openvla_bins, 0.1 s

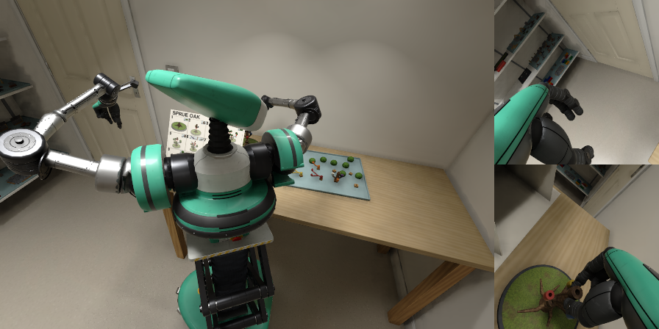R 2 -201 1377, -3 77 63, -94 -23 24, 5, tips 17 33 124, 16 61 125, 7 45 63, -10 43 56, -22 42 51. L -556 -177 983, -4 77 63, 74 44 -50, 45, tips 15 -16 124, 24 -76 125, 6 -77 125, -10 -40 66, -21 -39 59. Base. Camera 835, 3 -77 -63

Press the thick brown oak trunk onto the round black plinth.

128 128 128 128 127 127 0 128 128 128 128 128 128 128 128 128 128 128 128 128 128 128 128 128 128 128 128 128 121 128 128 128 128 128 128 128 128 128 128 128 128 128 128 128 128 128 128
